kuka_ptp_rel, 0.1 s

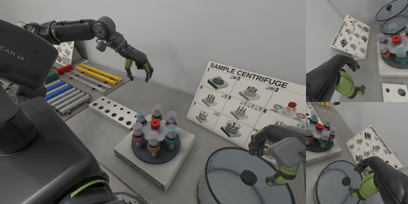R joints 122 91 -82 114 112 -89 -5, 341 -369 244, 0 0 -100, 81 58 0, 49, tips 15 15 124, 23 79 126, 6 79 125, -10 40 66, -21 39 60. L joints 133 49 -107 112 114 -57 7, 430 112 243, 5 0 -100, -60 80 -3, 50, tips 15 -15 124, 24 -79 125, 7 -79 125, -10 -40 66, -21 -39 59. Torso joints 330. Base. Camera 67 -307 550, 57 54 -62, 67 -74 -3

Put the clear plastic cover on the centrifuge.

R: GRIP(48.8)
L: PTP_REL {A1 -0.52, A2 1.66, A3 0.31, A4 -0.59, A5 0.63, A6 -1.10, A7 -1.98}
L: GRIP(49.8)
